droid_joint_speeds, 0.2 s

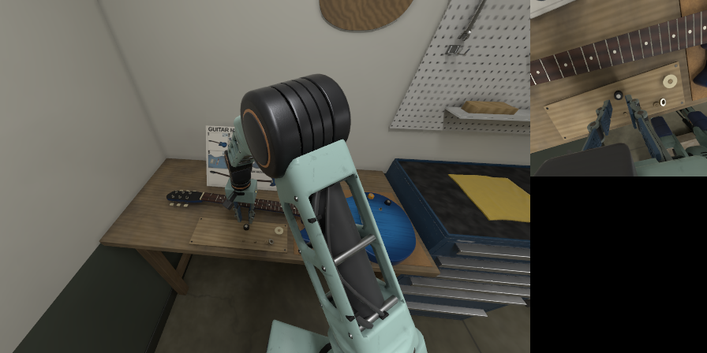R joints -49 36 -8 100 7 44 31, 399 344 83, 0 0 -100, 11 -99 0, 32. Torso joints 424. Base. Head 15 42. Camera 1 157 687, 72 19 -67, 26 -97 0

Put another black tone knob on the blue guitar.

[0.02, 0.20, 0.04, 0.02, 0.03, -0.23, -0.01, 0.77, 0.000, 0.000, 0.000, 0.00, 0.00, 0.00]
